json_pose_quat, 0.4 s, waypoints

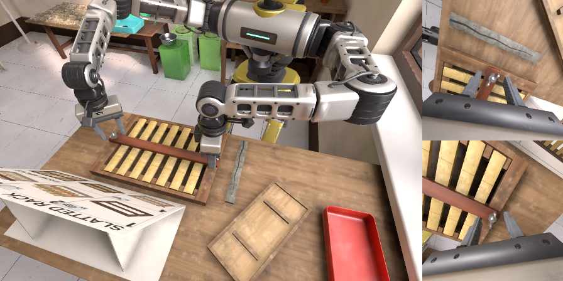R 530 -294 60, 1 -2 -100, 80 -60 1, 49. L 456 31 61, 0 0 -100, 92 38 0, 49. Base. Camera 754 202 553, -54 -32 -77, -49 87 -2
{"right": {"position": [0.530, -0.294, 0.060], "rotation": [0.008, 0.895, 0.445, -0.001], "gripper": 0.049}, "left": {"position": [0.456, 0.031, 0.061], "rotation": [0.000, -0.555, -0.832, 0.002], "gripper": 0.049}, "base": [0.000, 0.000, 0.000]}

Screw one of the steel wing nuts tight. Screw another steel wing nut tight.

{"right": {"position": [0.530, -0.293, 0.061], "rotation": [0.006, 0.632, 0.775, -0.005]}, "left": {"rotation": [-0.001, -0.168, -0.986, 0.002]}}
